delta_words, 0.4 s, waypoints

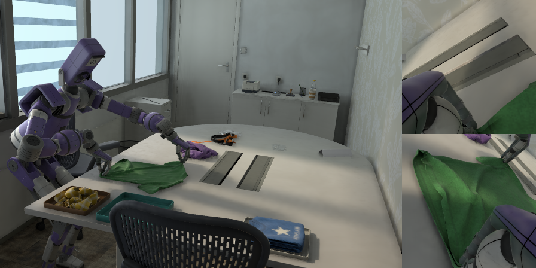R -469 759 1977, -6 100 -3, 91 7 41, 0, tips 12 40 125, 19 48 125, 5 50 126, -13 47 122. L -58 730 2152, 6 100 0, -100 6 3, 0, tips 13 -38 125, 17 -52 126, 4 -49 126, -13 -47 122. Base. Camera 782, 1 26 97, 100 -6 0

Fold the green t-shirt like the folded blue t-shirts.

R right 0 open 1t505528488i500487494m500491496r500500500 L left 3 up 36 near 18 tipaway 0t505475489i503517493m501508496r500500500
